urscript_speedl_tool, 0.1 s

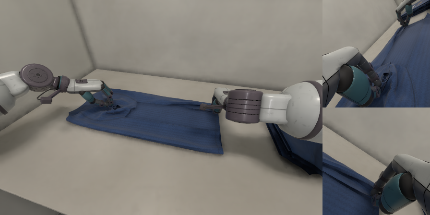R 248 394 454, 9 94 32, 24 -33 91, 0, tips 20 53 151, 29 68 154, 6 65 153. L -257 382 482, 29 94 17, -82 33 -47, 0, tips 21 -55 150, 30 -72 155, 6 -63 151. Base. Head 0 40. Camera 1244, 0 64 77, 100 0 0

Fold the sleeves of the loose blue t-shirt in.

speedl(in_tool([-0.002, -0.034, -0.016, 0.00, 0.00, 0.00]), a=5) # right
rq_move(255) # right
set_thumb([0.000, 0.000, 0.000]) # right
set_index([0.000, 0.000, 0.000]) # right
set_middle([0.000, 0.000, 0.000]) # right
speedl(in_tool([0.030, 0.027, -0.016, 0.00, 0.00, 0.00]), a=5) # left
rq_move(255) # left
set_thumb([0.000, 0.000, 0.000]) # left
set_index([0.000, 0.000, 0.000]) # left
set_middle([0.000, 0.000, 0.000]) # left
set_base([0.000, 0.000, 0.00])
set_head([0.00, 0.00])
